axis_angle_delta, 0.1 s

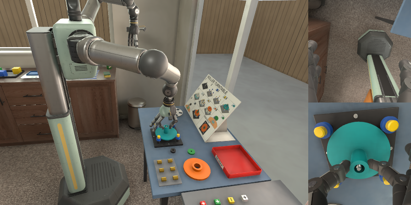R 459 -312 79, 0 0 -100, -98 18 0, 24, tips 0 -22 144, 23 78 145, 0 19 146, -23 86 142. L 421 269 415, 0 0 -100, 0 -100 0, 126, tips 0 76 145, 23 -74 147, 0 -74 147, -23 -74 147. Base. Camera 91 -1064 696, 31 82 -48, 94 -34 4

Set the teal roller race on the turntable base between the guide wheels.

right position: 0.0 0.0 -0.5; gripper: 0.9; thumb: 0.0 1.4 -0.5; index: 0.0 0.0 0.0; middle: 0.0 -2.2 -0.9; ring: 0.0 0.0 0.0
left position: 0.0 0.0 0.0; rotation: -0.20 -0.98 -0.07 0.1
base: 0.0 0.0 0.0
